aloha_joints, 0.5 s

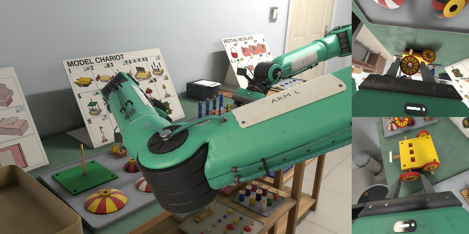R joints 77 48 -98 113 -99 34 -8, 551 -73 70, 22 66 -71, 95 -31 0, 55. L joints 61 40 -63 81 110 -81 105, 627 159 91, -22 -66 -72, 95 -31 0, 55. Torso joints 630. Base. Camera 129 815 436, 56 -76 -33, -81 -59 0
[1.070, 0.697, -1.094, 1.410, 1.916, -1.415, 1.831, 0.50, 1.345, 0.844, -1.703, 1.977, -1.735, 0.585, -0.143, 0.50, 0.630, 0.000, 0.000, 0.000]

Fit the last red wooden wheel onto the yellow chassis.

[1.056, 0.692, -1.118, 1.394, 1.911, -1.387, 1.801, 0.41, 1.344, 0.844, -1.703, 1.976, -1.736, 0.584, -0.144, 0.41, 0.631, 0.000, 0.000, 0.000]
